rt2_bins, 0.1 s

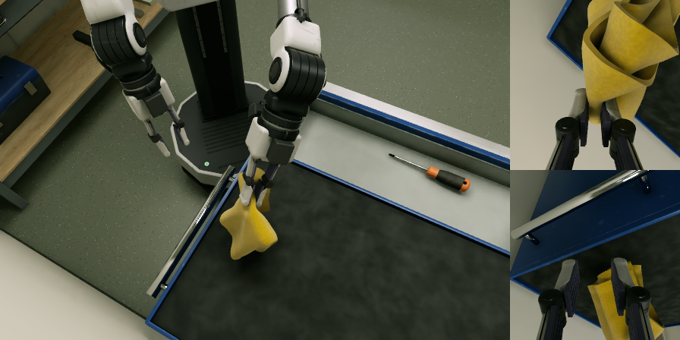R 627 -185 1118, 36 12 -93, -31 95 0, 30. L 800 -71 1148, 41 -49 -77, 18 87 -45, 9. Camera 1087 -117 1766, -47 9 -88, 28 96 -5

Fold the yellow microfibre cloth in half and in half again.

0 128 128 128 128 128 128 177 128 128 128 128 128 128 241
